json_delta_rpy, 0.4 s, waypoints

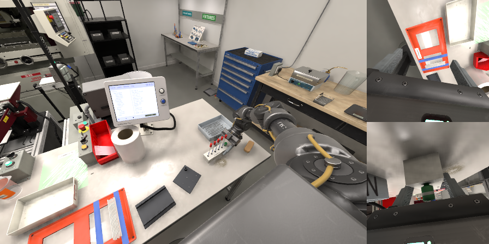R 433 -496 28, -4 75 -67, -100 -5 0, 68. L 421 402 348, 0 -1 -100, 87 -50 1, 110. Base. Camera 121 -43 730, 62 -37 -69, -51 -86 0

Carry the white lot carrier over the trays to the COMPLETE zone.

{"right": {"position": {"x": -0.9, "y": 5.2, "z": -4.3}, "rotation": {"roll": -0.3, "pitch": 0.0, "yaw": -0.1}}, "left": {"position": {"x": -0.7, "y": 0.1, "z": 0.1}, "rotation": {"roll": 0.0, "pitch": -0.2, "yaw": 0.0}}, "base": {"forward": -0.1, "left": 0.0, "turn_left": 0.0}}
